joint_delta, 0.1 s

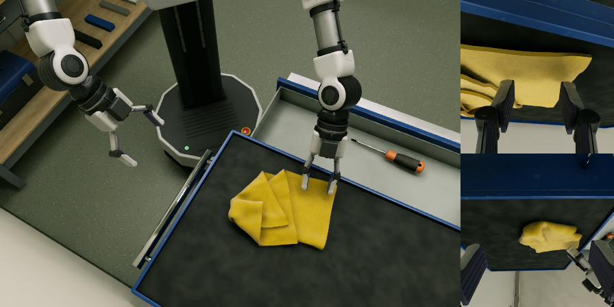R joints 142 8 95 41 -33 -87, 660 -210 1117, 38 42 -83, -74 67 0, 96. L joints 114 -5 59 40 -26 -56, 815 133 1000, 52 -30 -80, 50 87 0, 45. Torso joints 700. Camera 1087 -117 1766, -47 9 -88, 28 96 -5

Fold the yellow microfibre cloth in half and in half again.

R499500499500500500500 L474498438486474513500
